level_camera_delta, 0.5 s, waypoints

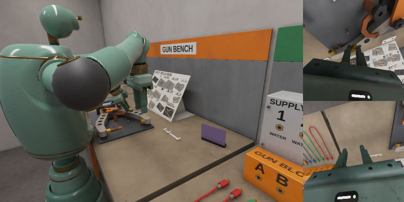R -49 200 557, 0 100 0, -50 0 87, 39. L -161 326 915, 32 89 34, -3 -35 94, 17. Base. Camera 1287, -2 30 95, 100 6 0

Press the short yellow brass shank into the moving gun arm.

R500500500 L533531414468452469483 B500499500
